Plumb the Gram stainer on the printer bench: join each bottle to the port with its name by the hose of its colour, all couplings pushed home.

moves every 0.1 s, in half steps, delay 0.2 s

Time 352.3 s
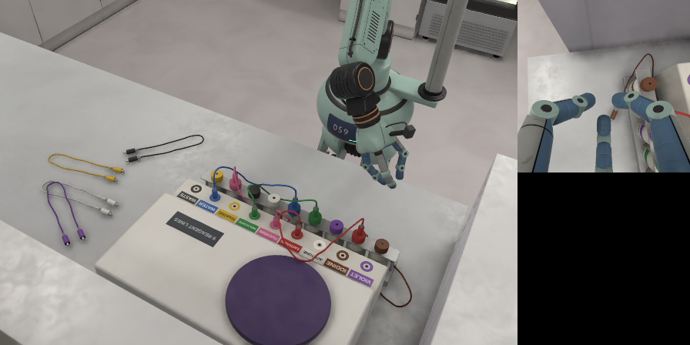C545 R577707452543582463413528460024t500480647i517510647m483510647e572615548

R494514503503528483500
R493516502504528482500
R493518502504528482500
R494518500504528482500
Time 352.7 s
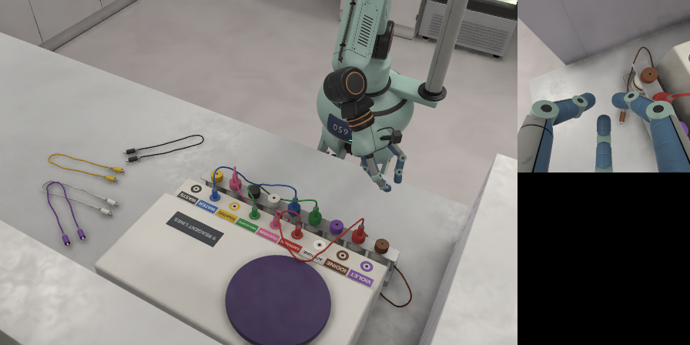C545 R576710452545577456411540480024t500480647i517510647m483510647e571615549

R494518500505528483500
R494518500505528483500
R493520502505528483500
R493522502507530484500
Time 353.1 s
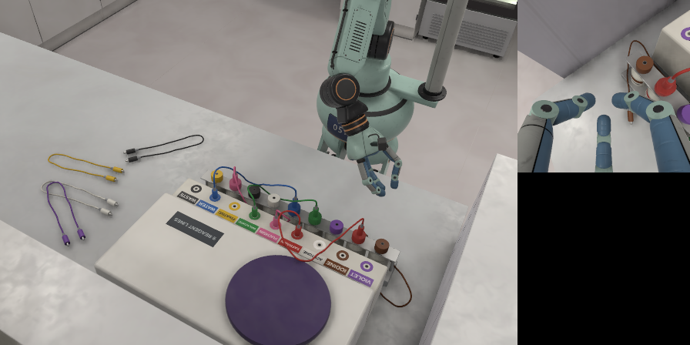C545 R574714452545573449415553500024t500480647i517510647m483510647e570615549

R494526500508528483500
R494526497508528483500
R491528497508528483500
R491530497508528486500
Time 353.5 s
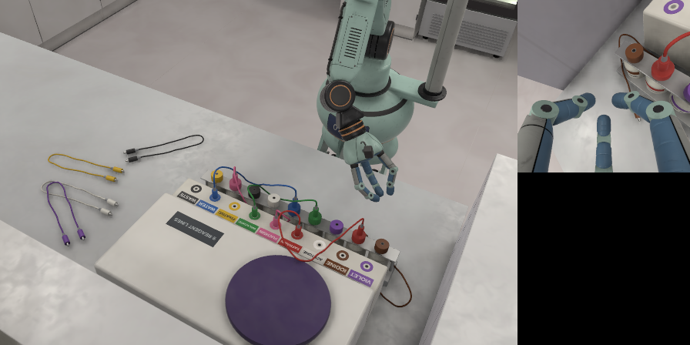C545 R573719452543570443425563521024t500480647i517510647m483510647e569616547

R494534497508528486500
R494536497508528486500
R494540497510528484500
R493546496511530486500
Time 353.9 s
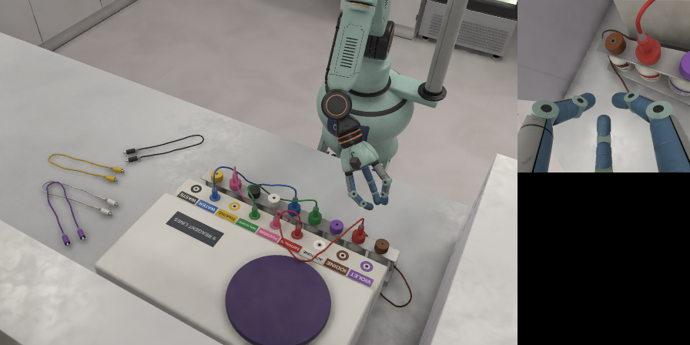C545 R571726451539569439440569540024t500480647i517510647m483510647e567618544

R494548494513528487500
R493556493513524487500
R491562492511520489500
R493552493508512494500
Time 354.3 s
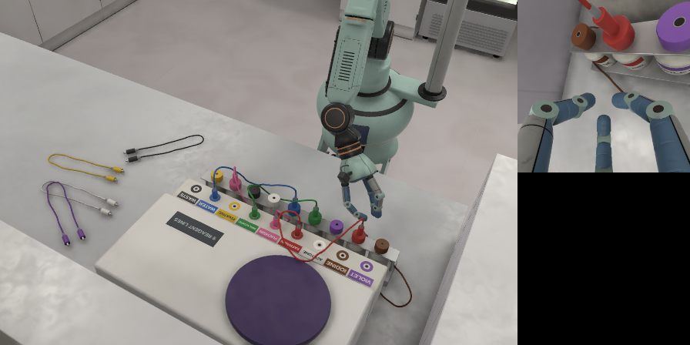C545 R570737450533571438458570557024t500480647i517510647m483510647e566622539

R496534496506504497500
R499516499
hold
hold
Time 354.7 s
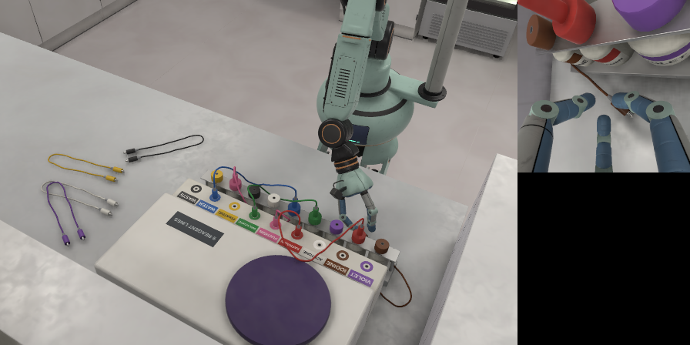C545 R568747449532573439466569564024t500480647i517510647m483510647e564628532

hold
R500502497
R500504497
R500508497
R499510499
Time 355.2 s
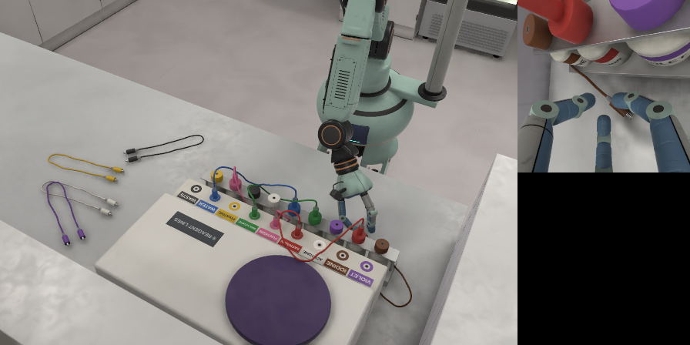C545 R568747448532573439466569564024t500480647i517510647m483510647e564629532

R499510499
R499510499
R499512499
R499512499
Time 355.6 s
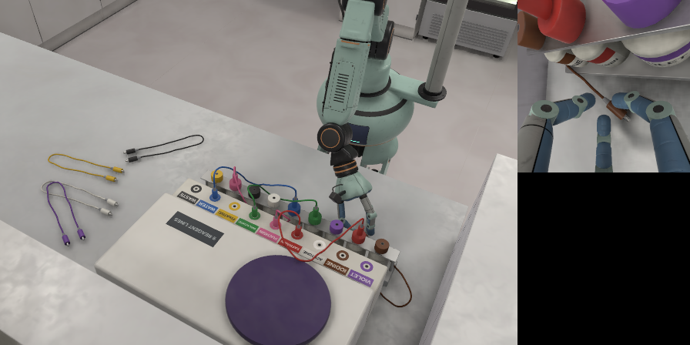C545 R568749448532573439466569564024t500480647i517510647m483510647e563630531

R499512499
R500510500
R500508500
R500508500
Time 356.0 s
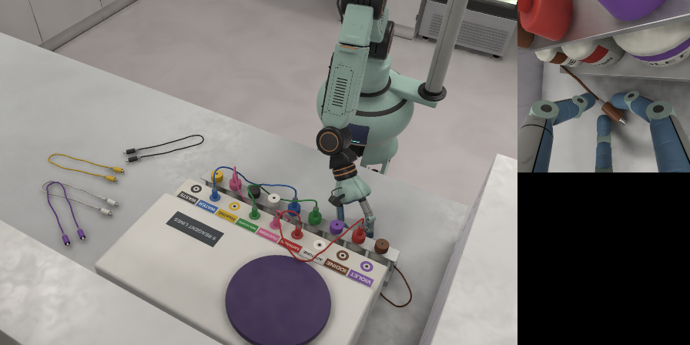C545 R568752448532573439466569564024t500480647i517510647m483510647e563632529

hold
hold
R500500500i500502500
hold
Rm500502500
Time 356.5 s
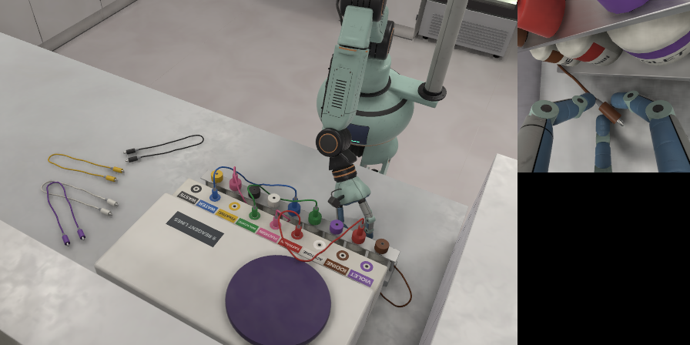C545 R568753448532573439466569564023t500480647i517509646m483509646e562633528

Ri500502501
hold
Rm499502501
Ri501502501m499502501
R501502499
Ri501503501
Rm499502501
hold
hold
Ri501503500m499503501
hold
Rm498503501
hold
Ri501503501
hold
Ri494497501m506496501
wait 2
Ri499500501m501500501
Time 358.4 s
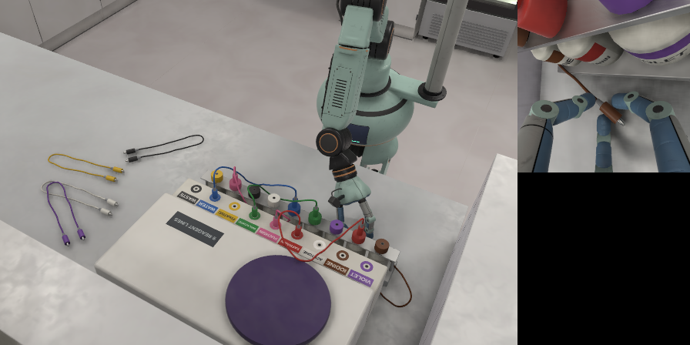C545 R568753448532573439466569564021t500480647i515509647m485509647e562633529

Ri500502501m501502501
Rm501502500
Ri501503501m501502500
Rm500502500
Ri502503501
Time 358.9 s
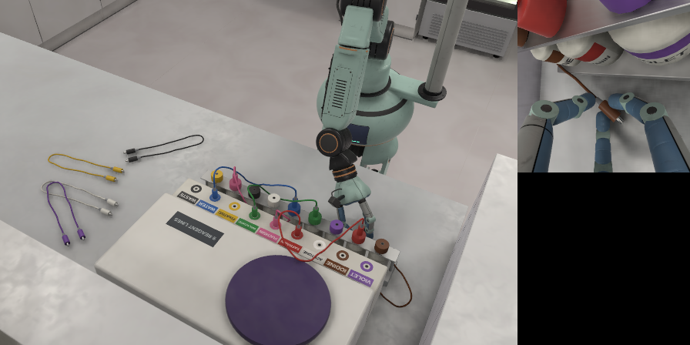C545 R568753448532573439466569564018t500480647i514507648m487507648e562633528

Rm500502501
Ri503503501
hold
R499502499i503503502m499502502
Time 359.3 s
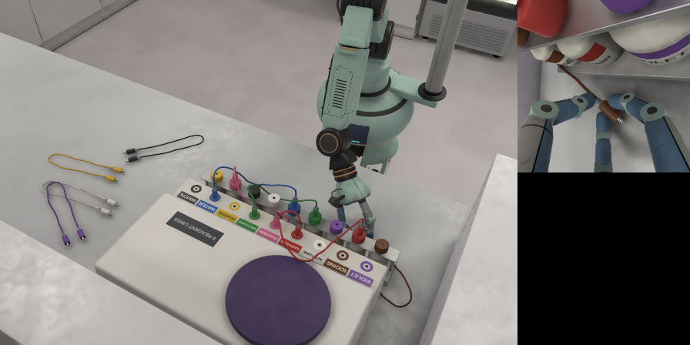C545 R568753448532573439466569564018t500480647i514507648m486507648e562633528

Ri503503502m498502502
Ri504503502
Rt500501500i488494495m513493493
Ri487494493m513494493
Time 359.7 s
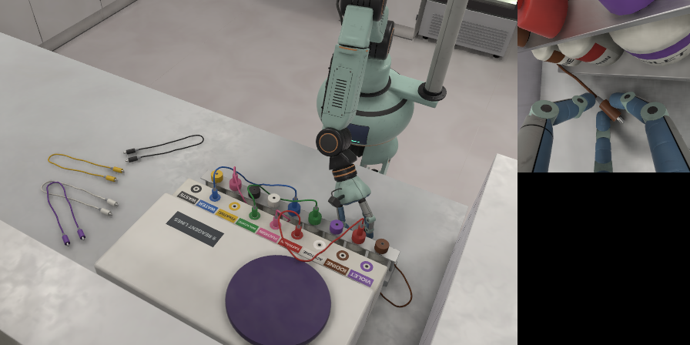C545 R568752448532573439466569564019t500480647i515508649m486507649e562633529

Ri487495494
Ri489498495m510499496
hold
hold
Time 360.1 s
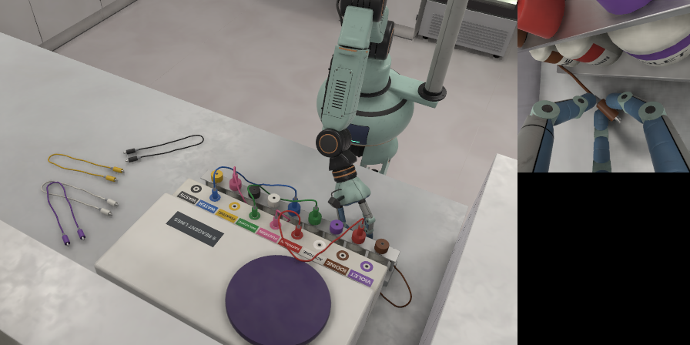C545 R568753448532573439466569564014t500481647i513504647m488503647e562633528

Rm511500496
hold
hold
hold
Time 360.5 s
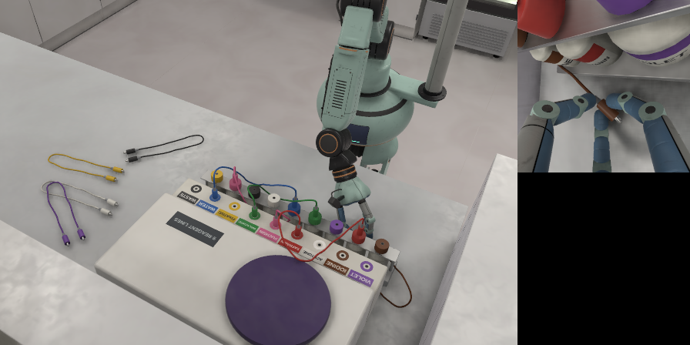C545 R568753448532573439466569564014t500481647i513504647m488503648e562633528

R503488500
R506476497500502500500
R515466496501504501500
R525458491
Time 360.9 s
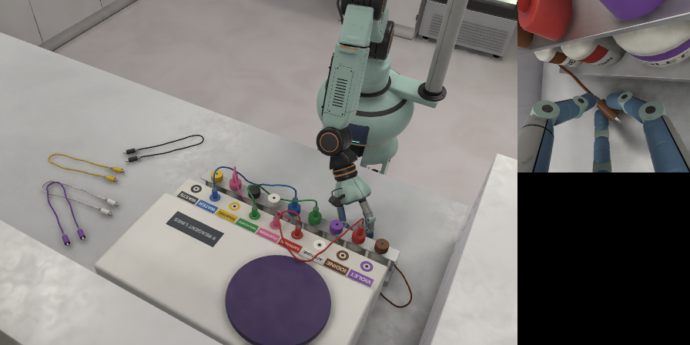C545 R568751447532573439466569564014t500481647i513504647m488503648e563632529

R532458490504504501500
R535460487504506501500
R537464485504506501500
R537466482504506501500
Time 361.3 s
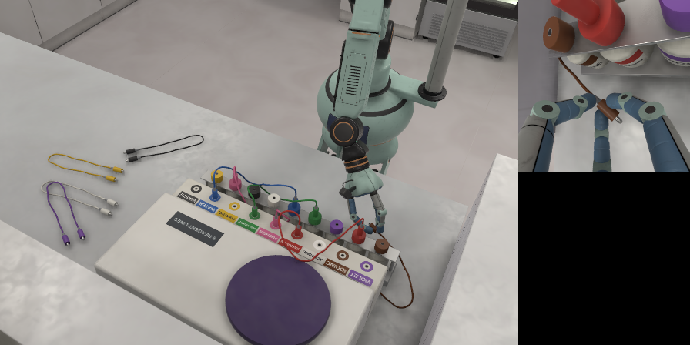C545 R575741445529574440468567567014t500481647i513504647m488503648e569625534

R535464478504506501500
R532464475504506501500
R531464474504508501500
R529464470504508501500
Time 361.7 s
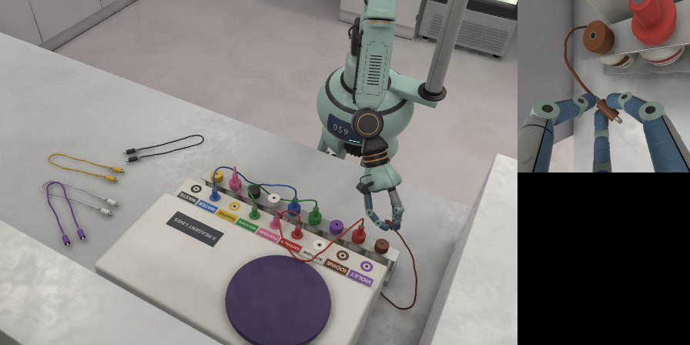C545 R581735441525577441470564570014t500481647i513504647m488503648e574623536

R528466468504508501500
R526464467504510501500
R521462467504510501500
R516460466503510503500
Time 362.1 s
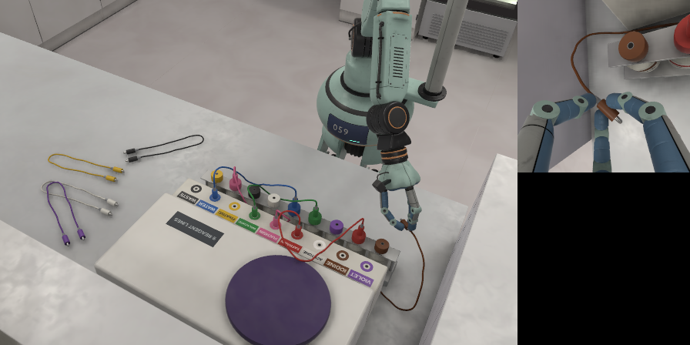C545 R588727435521579442474562574014t500481647i513504647m488503648e578621537

R509460467501510501500
R504456467503508500500
R500456469503508500500
R498456467501508501500
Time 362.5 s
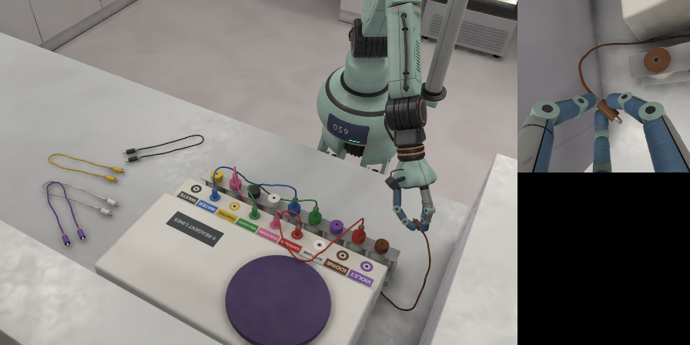C545 R591718427516580442478560577014t500481647i513505647m488503648e581621537

R495456468501506501500
R492456470501506501500
R490454473500506500500
R488454475500506500500
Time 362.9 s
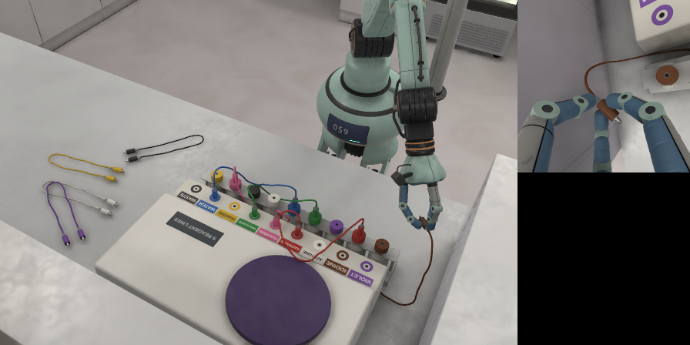C545 R590708420512581443482558579014t500481647i513505647m488503648e582622536

R488458478501506499500
R490462479501506499500
R491474483
R494484489
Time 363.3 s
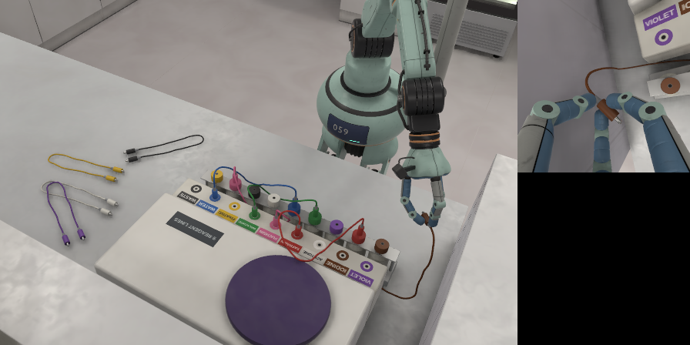C545 R587698415510582443486557581014t500481647i513505647m488503648e582623534

R497492494
hold
hold
hold
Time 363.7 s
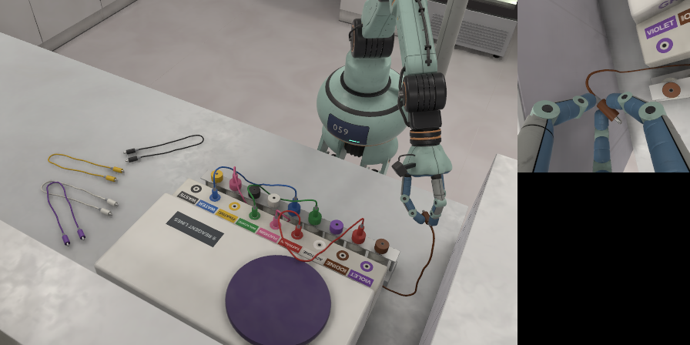C545 R586695413510582443487557581014t500481647i513505647m488503648e582624533

hold
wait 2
R500496500
R500492500
R500490500
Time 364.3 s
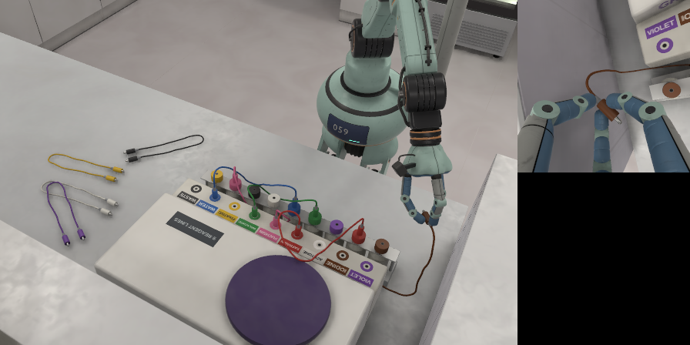C545 R586695413510582443487557581014t500481647i513505647m488503648e582624533

R501488501
R501488501
R500488500499500501500
R500490500
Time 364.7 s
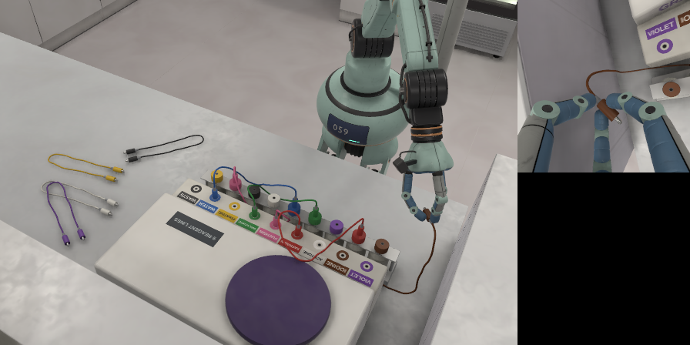C545 R586693413510582443487558581014t500481647i513505647m488503648e582623534

R500490500
R500488500499500499500
R501488501
R501490501
